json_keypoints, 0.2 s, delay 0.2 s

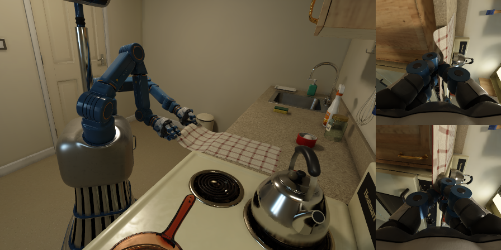R 377 -183 10, 63 -74 -24, 15 -18 97, 0, tips 0 -5 115, 17 8 119, -18 8 120. L 522 -40 9, 53 -80 -27, 15 -23 96, 0, tips 0 5 116, 18 -6 119, -17 -8 120. Camera 157 -1069 471, 28 87 -40, 96 -27 8
{"right": {"points": [302.0, -94.1, 39.0, 375.5, -181.4, 0.5, 378.6, -185.0, 20.0], "thumb": [0.0, -5.0, 115.4], "index": [17.2, 7.6, 119.4], "middle": [-17.5, 7.9, 119.5]}, "left": {"points": [457.9, 56.3, 41.9, 523.3, -42.2, 19.1, 520.3, -37.7, -0.2], "thumb": [0.0, 5.0, 115.8], "index": [18.2, -6.3, 118.8], "middle": [-17.4, -8.5, 119.8]}}

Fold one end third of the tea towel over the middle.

{"right": {"points": [300.2, -99.1, 56.3, 374.8, -184.4, 15.4, 378.2, -188.3, 34.7], "thumb": [0.0, 1.6, 111.0], "index": [14.8, 1.2, 116.7], "middle": [-14.9, 0.6, 116.3]}, "left": {"points": [455.4, 51.6, 57.7, 522.6, -45.4, 33.7, 519.4, -40.8, 14.5], "thumb": [0.0, -3.1, 110.5], "index": [14.9, -2.6, 116.7], "middle": [-15.7, -1.5, 116.9]}}
